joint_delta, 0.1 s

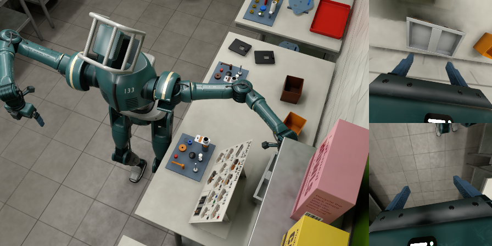R joints -6 117 25 118 -58 91 -145, 339 -341 398, 0 0 -100, 0 100 0, 110. L joints 87 110 -81 67 -96 89 -146, 167 778 276, 3 14 -99, -98 20 0, 82. Torso joints 467. Base. Camera 884 563 1679, -49 -16 -86, -29 96 -2

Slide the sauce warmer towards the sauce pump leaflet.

R500500499501499500500500 L499505461486517463489500 B500500500
